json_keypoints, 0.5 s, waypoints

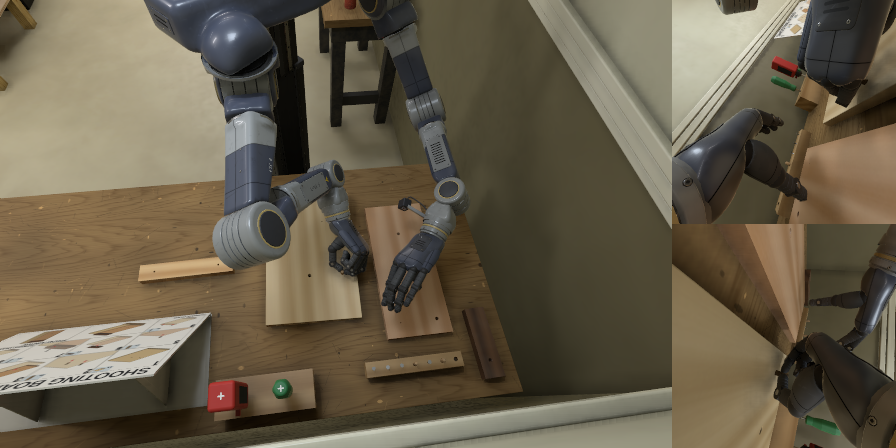R 393 -280 28, 23 -75 -61, 96 29 0, 0, tips 18 36 106, 19 53 108, 7 43 67, -10 42 60, -21 40 54. L 531 -239 83, 41 -56 -72, 24 82 -51, 96, tips 15 12 123, 21 -106 124, 4 -106 125, -13 -107 122, -28 -104 102. Base. Camera 546 -508 819, -29 36 -89, 75 66 2
{"right": {"points": [365.2, -189.4, 101.4, 383.7, -282.7, 27.6, 402.8, -276.8, 27.6], "thumb": [17.9, 35.6, 106.3], "index": [18.9, 53.2, 107.9], "middle": [6.7, 43.4, 67.4], "ring": [-9.7, 41.7, 59.8], "little": [-21.3, 40.2, 54.3]}, "left": {"points": [481.9, -170.9, 169.3, 544.5, -190.8, 53.3, 517.2, -286.5, 113.0], "thumb": [15.0, 12.0, 123.1], "index": [21.1, -105.7, 124.2], "middle": [4.0, -106.2, 125.3], "ring": [-12.6, -106.9, 121.5], "little": [-28.2, -104.4, 102.2]}, "base": [0.0, 0.0, 0.000]}

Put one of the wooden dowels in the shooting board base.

{"right": {"points": [364.6, -187.6, 97.5, 382.9, -281.0, 23.7, 402.4, -275.0, 23.7], "thumb": [18.0, 37.5, 106.1], "index": [18.9, 51.1, 106.7], "middle": [6.7, 43.4, 67.9], "ring": [-9.8, 41.9, 59.7], "little": [-21.0, 40.2, 54.3]}, "left": {"points": [481.9, -170.8, 169.2, 544.5, -190.8, 53.2, 517.2, -286.4, 112.9]}}
